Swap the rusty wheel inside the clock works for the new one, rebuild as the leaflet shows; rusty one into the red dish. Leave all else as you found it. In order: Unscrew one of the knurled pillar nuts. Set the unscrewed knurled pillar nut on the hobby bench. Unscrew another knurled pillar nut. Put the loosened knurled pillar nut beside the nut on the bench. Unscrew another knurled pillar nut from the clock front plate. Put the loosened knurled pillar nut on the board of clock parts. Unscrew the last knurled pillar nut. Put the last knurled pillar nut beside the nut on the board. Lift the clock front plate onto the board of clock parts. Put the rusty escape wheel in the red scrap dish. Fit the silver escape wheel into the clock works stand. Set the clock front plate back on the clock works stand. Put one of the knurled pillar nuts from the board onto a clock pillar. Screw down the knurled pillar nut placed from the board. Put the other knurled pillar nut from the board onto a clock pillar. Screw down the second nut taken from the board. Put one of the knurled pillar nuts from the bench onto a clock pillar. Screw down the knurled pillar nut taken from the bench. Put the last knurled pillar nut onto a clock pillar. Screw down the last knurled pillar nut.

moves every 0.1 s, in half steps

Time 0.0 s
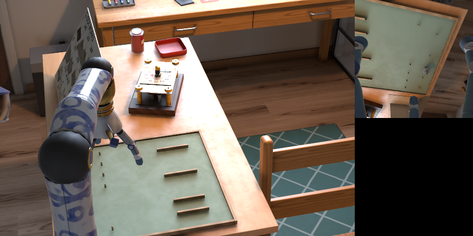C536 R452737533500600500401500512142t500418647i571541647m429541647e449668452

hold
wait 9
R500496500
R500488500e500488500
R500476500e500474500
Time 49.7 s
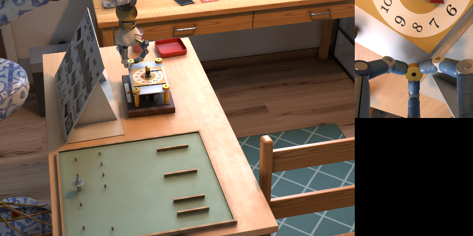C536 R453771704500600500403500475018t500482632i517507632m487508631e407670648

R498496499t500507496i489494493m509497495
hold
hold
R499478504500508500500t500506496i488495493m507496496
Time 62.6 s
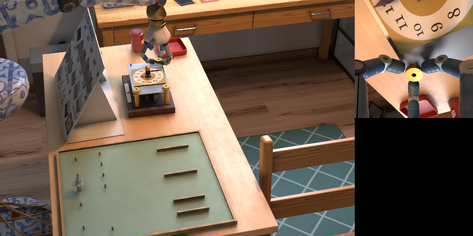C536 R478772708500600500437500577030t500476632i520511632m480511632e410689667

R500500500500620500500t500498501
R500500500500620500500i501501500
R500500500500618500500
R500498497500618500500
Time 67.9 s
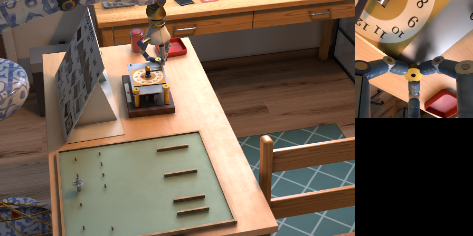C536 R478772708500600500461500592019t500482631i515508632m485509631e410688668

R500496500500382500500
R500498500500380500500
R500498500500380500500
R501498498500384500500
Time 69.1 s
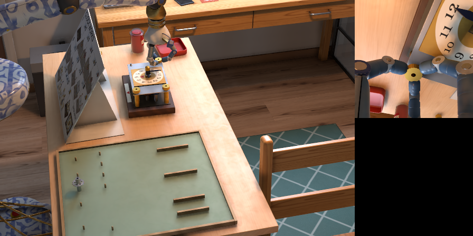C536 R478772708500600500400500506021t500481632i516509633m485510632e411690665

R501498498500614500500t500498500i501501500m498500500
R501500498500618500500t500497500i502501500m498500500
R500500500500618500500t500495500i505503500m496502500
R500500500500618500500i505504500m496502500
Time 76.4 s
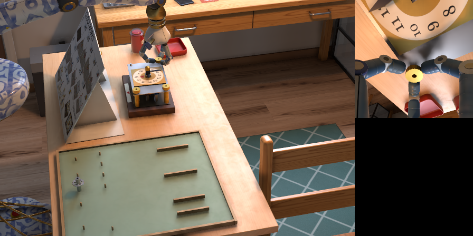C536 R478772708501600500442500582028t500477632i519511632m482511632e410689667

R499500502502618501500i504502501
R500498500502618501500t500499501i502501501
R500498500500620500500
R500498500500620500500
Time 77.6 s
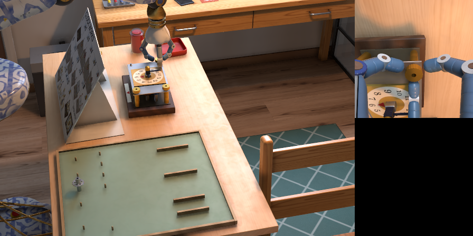C536 R478772708500600499588500452033t500475633i521512633m478513632e407687675

R500500500501618498500
R498500499500620500500
R500498500500620500500
R500500500500618500500
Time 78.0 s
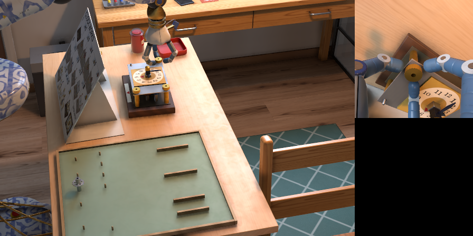C536 R478772708500600500517500401033t500475633i521512633m478513632e405687678

R500500500500618500500
R500500500500618500500
R500500500500620500500
R500498500500612500500
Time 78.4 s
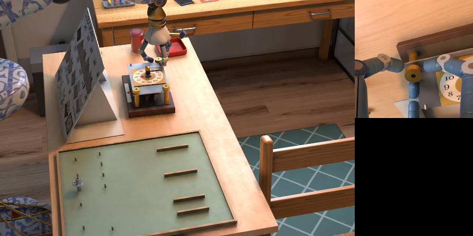C536 R478772708500600500434500425033t500475633i521512633m478513632e404688681

R500498500500570500500
R500500500498524499500
hold
hold
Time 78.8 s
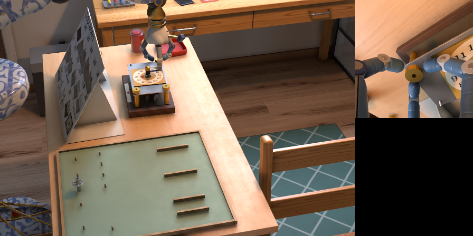C536 R478772708500600500420500440033t500475633i521512633m478513632e404688682

Rt500504500i497499500m502499500
Rt500506500i495497500m504497500
hold
Rt500504500i495497500m504497500
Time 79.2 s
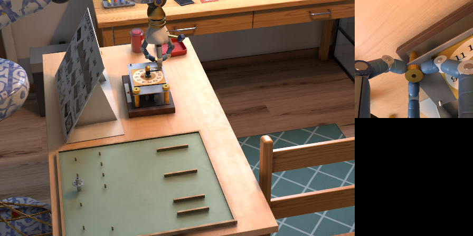C536 R478772708500600500420500439024t500481633i517510633m482510632e404688682

Rt500503500i495497500m504498500
Rt500501500i500500499m504498500
R500498500500492500500t500499499i498499498m501500499
R500500500500450500500t500503497i494496495m505497496
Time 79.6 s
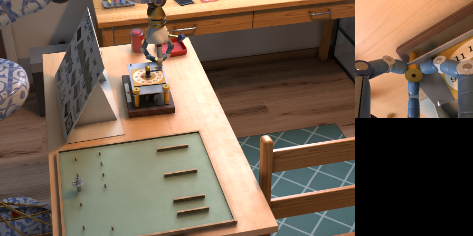C536 R478772708500600500425500434022t500481633i516510633m483509633e404688682

R500500500500406500500t500506496i490494494m508496494
R500498500500386500500
R500498500500380500500t500506496i491494494m509496494
R498498499502382501500t500507496i490493494m511495494
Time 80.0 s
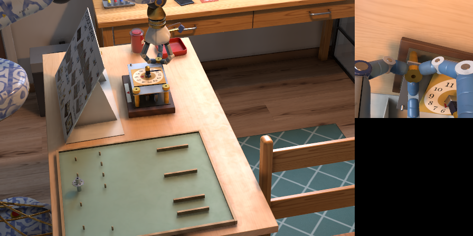C536 R478772708500600500500500400019t500483632i514508632m484508632e405688679

R498498499500380500500i490493493m511495493
R498496499500380500500
R498498499500380500500
R498498499500380500500i489494493
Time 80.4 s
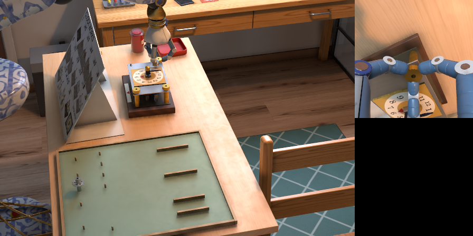C536 R478772708500600500578500438018t500483632i515508632m485508631e406687677

R498498499500380500500
R498498499500382500500
R498498499500380500500
R500498497500380500500
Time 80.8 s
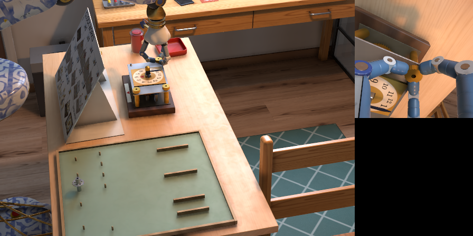C536 R478772708501600500597499523018t500483632i515508632m485508631e407687674

R500498497500380500500
R500498497500380500500
R500498497500382500500
R501496498500380500500
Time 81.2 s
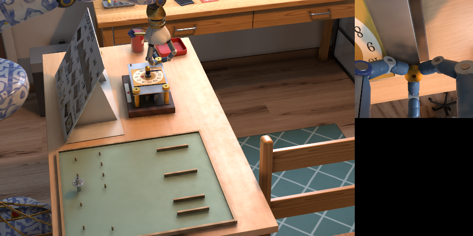C536 R478772708500600500543499590018t500483632i515508632m485508631e408687671

R500498500498382499500
R500498500498380499500
R501498498500380500500
R501498498500382500500
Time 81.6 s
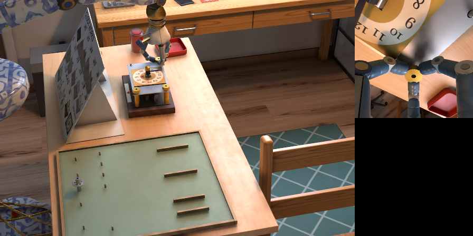C536 R478772708500600500456500590018t500483632i515508632m485508631e410688668

R501496498500382500500
R500498500500380500500e509510484
R500498500500380500500
R500496500500382500500
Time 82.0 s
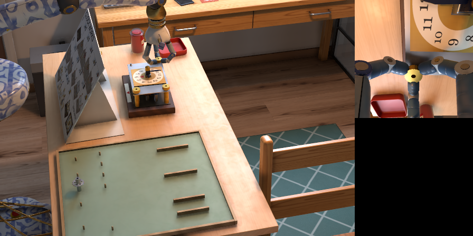C536 R478772708500600500402500522018t500483632i514508632m484508632e411690665

R500496500500390500500
R500496500500430500500
R500498500500474500500
hold
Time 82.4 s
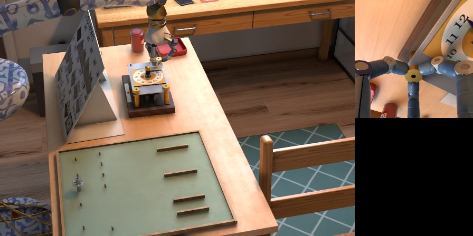C536 R478772708500600500402500479018t500483632i514508632m484508632e412691664

hold
R500498500501504498500t500504498i493496496m507496496
R500498500501512498500t500501499i498499499m502499499
R500498500500552500500t500499500i500501500m499500500
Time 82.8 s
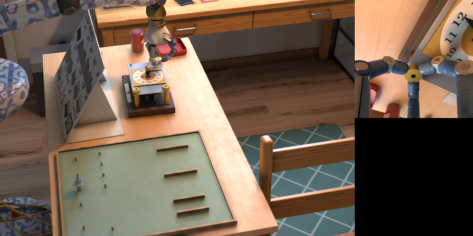C536 R478772708500600500401500488020t500482632i515508633m484509632e412690664

R500498500500596500500t500499500i501501500m499500500
R500498500500616500500t500498500i501501500m499500500
R500500500502618501500t500498499i501501499m498501499
R500500500502620501500t500495500i504503499m496502499
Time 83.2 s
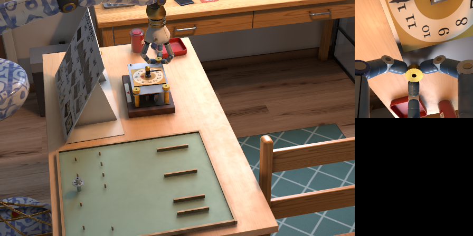C536 R478772708500600501425500566024t500480632i517509632m482510632e411689666

R500500500500620500500i505504499m495503499
R500498500500620500500i504503500m497502501
R499498502500618500500m499501501
R498500499500620500500
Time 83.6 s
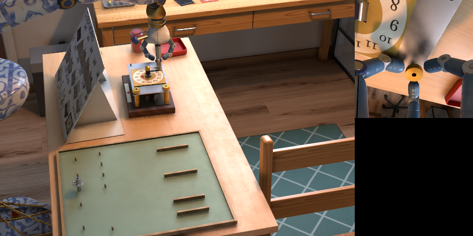C536 R478772708501600500506500600033t500476632i521512632m478512632e409687669

R500500500502618501500t500499500
R500500500502618501500
R500500500500618500500
R499500502500618500500
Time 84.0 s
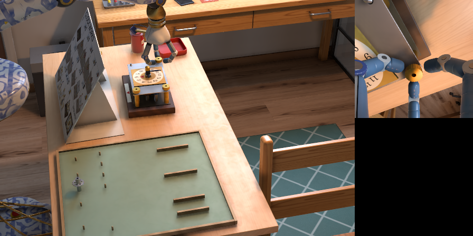C536 R478772708501600500581500558033t500476632i521512632m479512632e408687672

R500500500500618500500
R500500500500620500500
R498500499500618500500
R498500499500618500500
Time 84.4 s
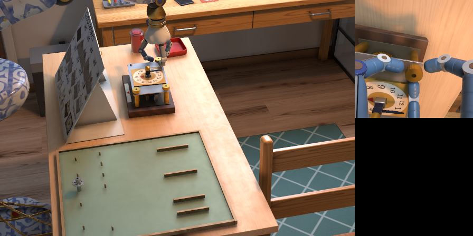C536 R478772708500600499599500484033t500475632i521512632m479512632e407687675

R500500500500618500500
R500500500500618500500
R500500500501618498500
R498500499501620498500
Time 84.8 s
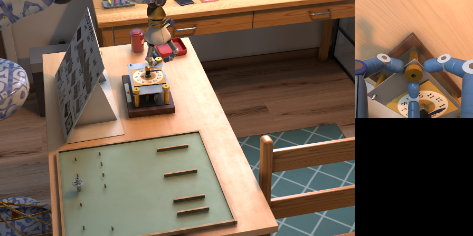C536 R478772708500600500540500408034t500475632i521512632m479512632e405687678

R498500499500612500500
R500500500500570500500
R502500501500524500500
hold
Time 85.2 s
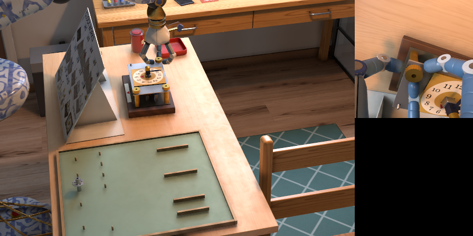C536 R478772708500600500498500400034t500475632i521512632m479512632e405687679

hold
Rt500503500i498499500m502499500
Rt500505500i496498500m504498500
hold
Rt500503500i496498500m504498500
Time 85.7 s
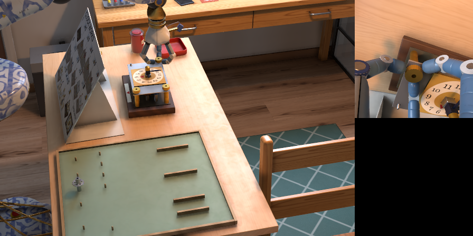C536 R478772708500600500498500400027t500480632i519511632m481511632e405688679

Rt500503500i496498500m504498500
Ri496498500m504497500
Rt500498500i496498500m504497500
Rt500500499i498498498m502498498
Rt500504497i494496495m507496495
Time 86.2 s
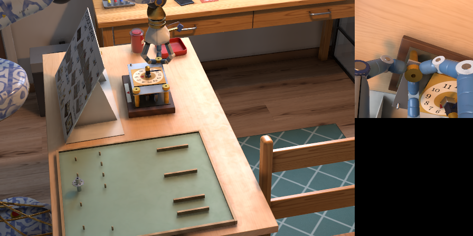C536 R478772708500600500498500400021t500480632i516509632m484509633e405688679

Rt500509495i490494492m511495492
R500498500500492500500m511495492
R500498500500450500500
R500498500500406500500m510494493
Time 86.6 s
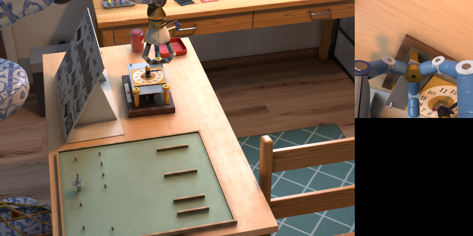C536 R478772708500600500523500403019t500482631i515508631m485508632e405688679

R500496500500384500500t500506497
R500496500500380500500e508496481
R500496500500380500500
R500496500500380500500
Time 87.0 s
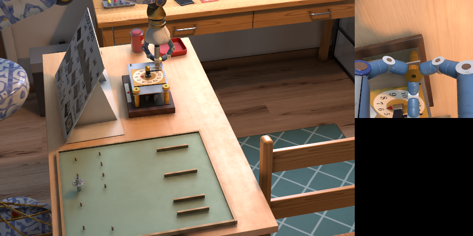C536 R478772708500600500590500457019t500482632i515509631m485508632e407687675

R500496500500380500500
R500496500500380500500
R500496500500380500500
R500496500500380500500
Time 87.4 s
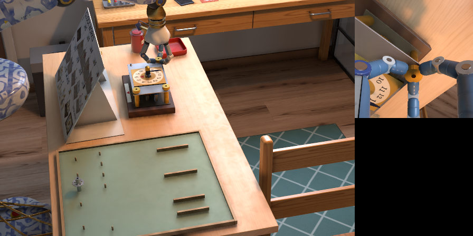C536 R478772708501600500590500544019t500482632i515508631m485508632e408687673

R500498500500382500500
R500498500500380500500
R500498500500380500500
R500498500500382500500
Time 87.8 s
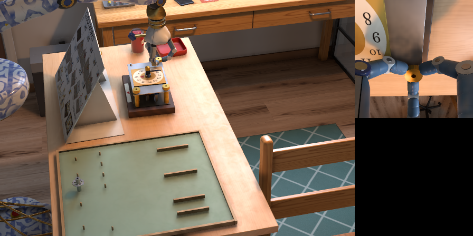C536 R478772708501600500521500598019t500482632i515508631m485507632e409688670

R500496500500380500500
R500496500500380500500t500507496i491494494m511496493
R500498500500380500500
R500498500500382500500
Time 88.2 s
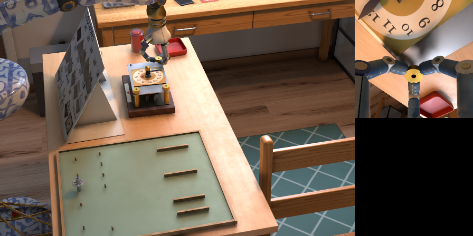C536 R478772708500600501446500584019t500482632i515508631m486509631e410689667

R500500500500382500500
R498500499500382500500
R500500497498380499500
R501498498498388499500
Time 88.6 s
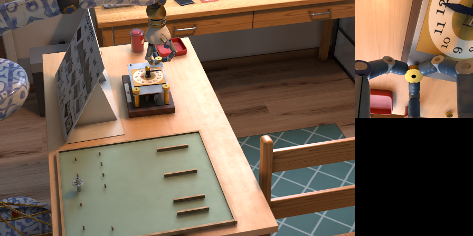C536 R478772708500600500400500500019t500482632i515507631m486509631e411690665

R501496498500430500500
R501494498500476500500i490496494m509494494
R500494500
hold
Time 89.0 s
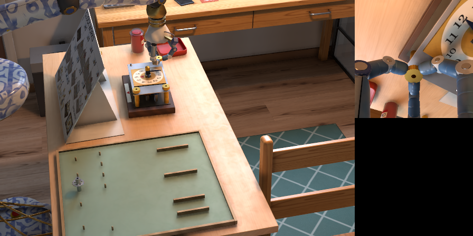C536 R478771708500600500402500479019t500482632i515507631m486509631e411690665

hold
hold
R499478502500504500500
R494454508500510500500t500506496i491497495m508494494
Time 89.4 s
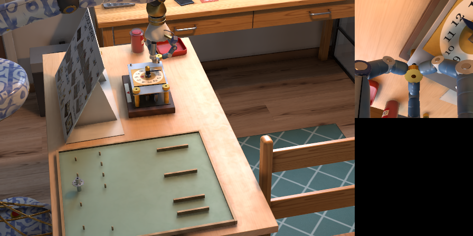C536 R478768708500600500402500481019t500482632i515508631m486509631e411689665

R476442532500524500500t500505497m507495495
R458444556500538500500i492497496
R446450570502546501500
R438458573502548501500
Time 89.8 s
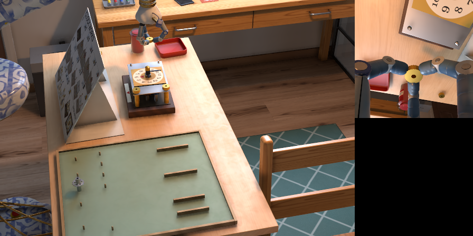C536 R468757721500600500401500510019t500482632i515508631m485508632e407680669

R434464572500546500500e474464528
R431466572500546500500
R425466567502548501500
R419468562500548503500i493497496
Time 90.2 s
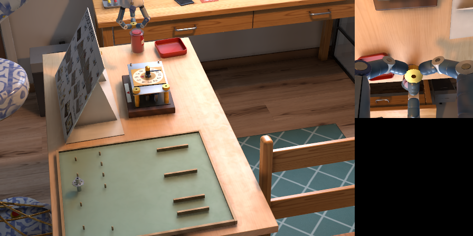C536 R453749736501600501410501544019t500482632i515508631m485508632e400671675

R414470555500548503500
R410474550500546500500
R407476545500546500500
R404480539500546503500
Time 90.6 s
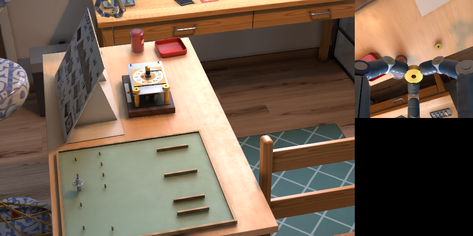C536 R433744746501600500431501572019t500482631i515508631m485508632e390661680

R402486535500546503500
R402490529500548503500
R401498524500548500500
R401512518500548500500
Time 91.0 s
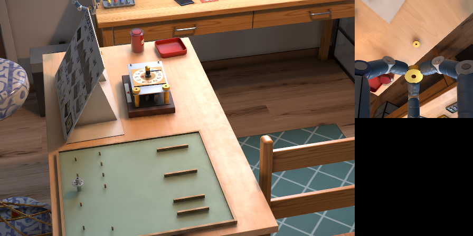C536 R411743752501600500461500592019t500482631i515508631m485508632e380652683

R407532511500546503500
R420554505500546503500
R449578501500548500500
R477594502500548500500
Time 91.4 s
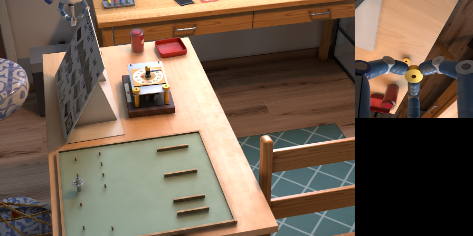C536 R397757753501600500496500600019t500482631i515508631m485508632e373650687

R496602499502546501500
R503604497502546501500
R503604497500546500500
R503600500501546498500
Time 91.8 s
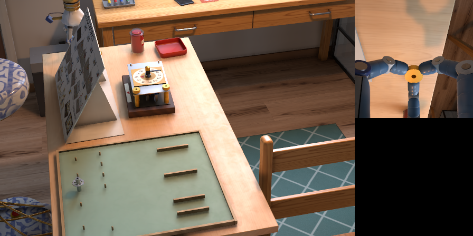C536 R397780753500600499530501595019t500482631i515508631m485508632e375661696

R502588501501542498500
R502568501501536498500
R502544501501522498500
R500526500
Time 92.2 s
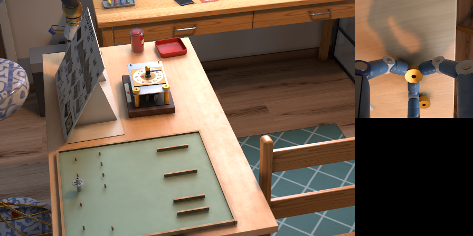C536 R397793753501600500550500586019t500482631i515508631m485508632e375670703

hold
hold
hold
hold
R500500500t500502499i496499498m504498498
